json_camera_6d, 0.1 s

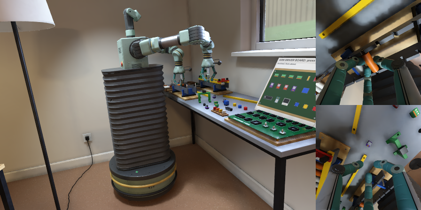R 359 -179 1539, 10 96 24, -96 16 -23, 30, tips 0 -23 147, 20 12 147, -20 12 147. L 180 -168 1769, 8 97 24, 26 21 -94, 20, tips 0 22 147, 12 -10 145, -13 -10 145. Base. Camera 1093, -10 -97 -24
{"right": {"position": [0.359, -0.179, 1.539], "rotation": [0.265, 0.210, -0.941, -0.959, 0.159, -0.235], "gripper": 0.030, "thumb": [0.000, -0.023, 0.147], "index": [0.020, 0.012, 0.147], "middle": [-0.020, 0.012, 0.147]}, "left": {"position": [0.180, -0.168, 1.769], "rotation": [0.962, -0.143, 0.233, 0.260, 0.213, -0.942], "gripper": 0.020, "thumb": [0.000, 0.022, 0.147], "index": [0.012, -0.010, 0.145], "middle": [-0.013, -0.010, 0.145]}, "base": [0.000, 0.000, 0.000]}

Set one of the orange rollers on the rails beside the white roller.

{"right": {"position": [0.359, -0.179, 1.539], "rotation": [0.265, 0.209, -0.941, -0.959, 0.158, -0.235], "gripper": 0.030, "thumb": [0.000, -0.023, 0.147], "index": [0.019, 0.012, 0.146], "middle": [-0.020, 0.012, 0.147]}, "left": {"position": [0.180, -0.167, 1.769], "rotation": [0.962, -0.142, 0.233, 0.260, 0.213, -0.942], "gripper": 0.005, "thumb": [0.000, 0.017, 0.145], "index": [0.012, -0.007, 0.144], "middle": [-0.013, -0.008, 0.144]}, "base": [0.000, 0.000, 0.000]}
